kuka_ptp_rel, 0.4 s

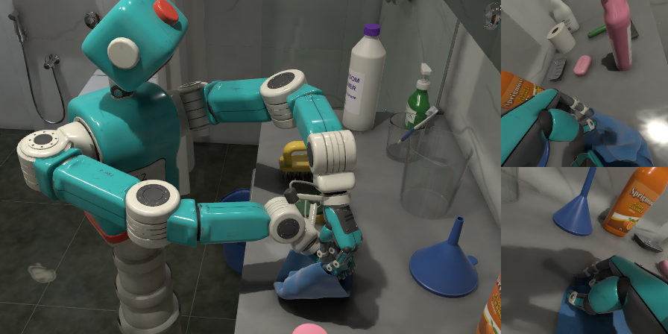R joints 89 -14 -93 46 -107 41 -120, 429 182 10, -12 44 -89, 96 28 1, 11, tips 11 17 82, 10 47 83, 4 29 48, -6 27 43, -14 26 39. L joints 119 23 -108 60 109 -64 41, 475 75 125, -19 -27 -94, -98 0 20, 0, tips 8 -26 81, 11 -36 82, 4 -30 42, -6 -28 37, -14 -28 34. Torso joints 324. Camera 789 -336 654, -62 53 -58, 65 76 1

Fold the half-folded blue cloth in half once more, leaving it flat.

R: PTP_REL {A1 0.02, A2 0.02, A3 -0.01, A4 0.06, A5 -0.03, A6 0.01, A7 0.06}
R: GRIP(16.9)
R: SET_thumb({thumb_x -1.1, thumb_y -0.5, thumb_z -0.6})
L: PTP_REL {A1 0.12, A2 -3.22, A3 2.22, A4 -9.63, A5 1.92, A6 -4.52, A7 -5.88}
